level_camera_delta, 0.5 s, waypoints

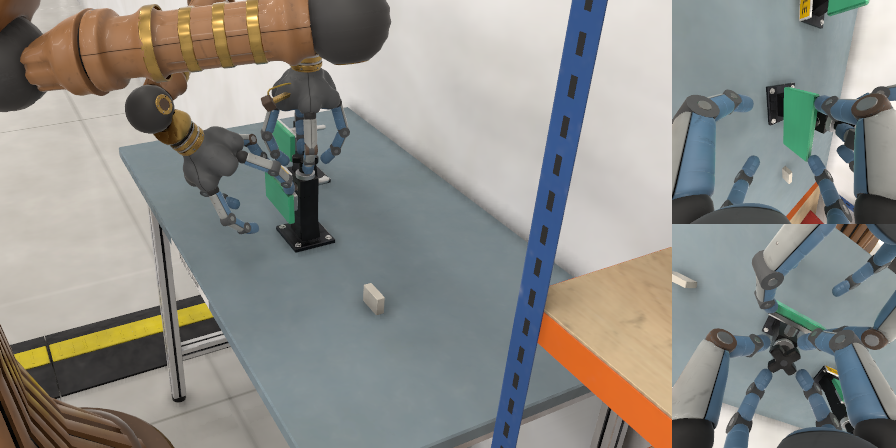R -47 640 1319, -1 100 0, -17 0 99, 60, tips 0 -40 179, 40 0 179, 0 40 179, -39 0 179. L -135 703 1273, 60 74 30, 15 -48 87, 121, tips 0 70 179, 70 0 179, 0 -70 179, -70 0 180. Base. Camera 826, 1 52 86, 100 -2 0

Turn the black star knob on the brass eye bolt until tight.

R501500500500390499501t500500500i500500500m500500500r499500500 L500502500500500501499t500499500i501500500m500500500r502499499 B500500500
